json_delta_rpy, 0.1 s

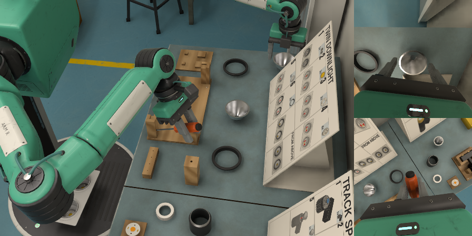R 581 -252 1011, 40 -17 -90, -39 -92 0, 24. L 807 250 853, 0 0 -100, 98 -17 0, 87. Base. Camera 738 -957 1868, -18 65 -74, 98 19 -6

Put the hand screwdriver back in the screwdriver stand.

{"right": {"position": {"x": 0.6, "y": -0.8, "z": 0.8}, "rotation": {"roll": -1.5, "pitch": -3.5, "yaw": 0.1}, "grip": 0.00}}
